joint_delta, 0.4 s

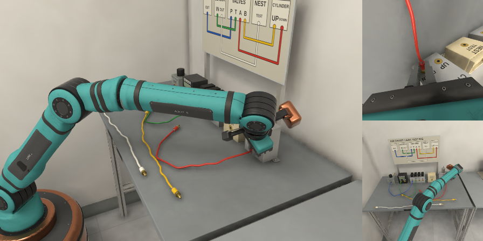R joints 42 37 55 32 89 -38, 838 -547 50, 34 42 -84, 1 90 45, 13. Camera 308 -1165 558, 37 81 -45, 90 -43 -4

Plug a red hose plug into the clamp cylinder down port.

R495509488505495506487
